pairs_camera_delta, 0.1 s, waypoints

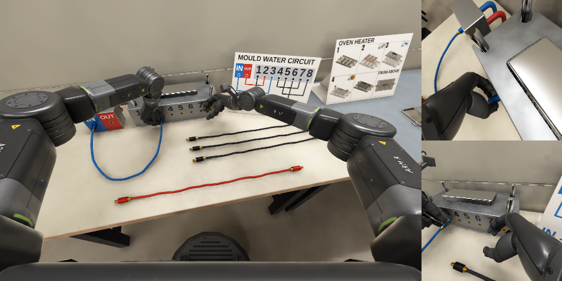R -13 -119 723, -63 56 53, -19 -78 59, 34, tips 14 23 125, 24 71 125, 6 72 125, -10 40 66, -21 39 60. L -225 -91 746, 38 41 83, 90 -38 -22, 13, tips 14 -33 124, 23 -60 125, 7 -61 125, -10 -43 56, -22 -41 51. Base. Head 0 52. Camera 589, 0 -61 -79

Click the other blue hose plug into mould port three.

R: position x=-1 y=-1 z=+0 rotation rx=+0.2 ry=+0.1 rz=-0.2 grip=-1 thumb thumb_x=+0 thumb_y=+0 thumb_z=+0 index index_x=+0 index_y=+0 index_z=+0 middle middle_x=+0 middle_y=+0 middle_z=+1 ring ring_x=+0 ring_y=+0 ring_z=+0 little little_x=+0 little_y=+0 little_z=+0 | L: position x=+0 y=-2 z=+1 rotation rx=+0.3 ry=+0.2 rz=+0.5 grip=-12 thumb thumb_x=+3 thumb_y=-21 thumb_z=-7 index index_x=-1 index_y=+9 index_z=-3 middle middle_x=-1 middle_y=+10 middle_z=-5 ring ring_x=+0 ring_y=+0 ring_z=+0 little little_x=+1 little_y=+0 little_z=+0 | base forward=+0 left=+0 turn_left=+0.0 | head pan=+0.4 tilt=-0.5
